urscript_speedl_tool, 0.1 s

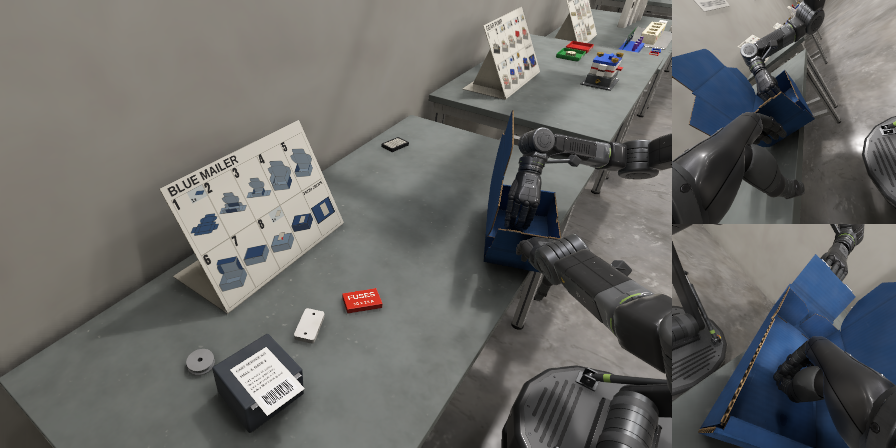R 510 753 1013, -4 99 -9, -34 -10 -93, 0, tips 14 45 123, 22 50 125, 5 49 125, -13 51 122, -28 89 109. L 437 686 734, 5 98 21, -23 21 -95, 76, tips 16 -1 125, 21 -89 125, 4 -96 125, -12 -94 121, -27 -97 106. Base. Camera 1550, 0 60 80, 100 -1 0

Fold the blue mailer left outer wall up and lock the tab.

speedl(in_tool([0.000, 0.000, 0.000, 0.00, 0.00, 0.00]), a=5) # right
rq_move(255) # right
set_thumb([0.000, 0.000, 0.000]) # right
set_index([0.000, 0.000, 0.000]) # right
set_middle([0.000, 0.000, 0.000]) # right
set_ring([0.000, 0.000, 0.000]) # right
set_little([0.000, 0.000, 0.000]) # right
speedl(in_tool([-0.004, -0.046, -0.024, 0.15, 0.02, 0.03]), a=5) # left
rq_move(92) # left
set_thumb([-0.004, -0.036, 0.001]) # left
set_index([0.000, 0.000, 0.000]) # left
set_middle([0.000, 0.040, 0.001]) # left
set_ring([0.000, 0.032, 0.000]) # left
set_little([0.001, 0.032, 0.010]) # left
set_base([0.000, 0.000, 0.00])
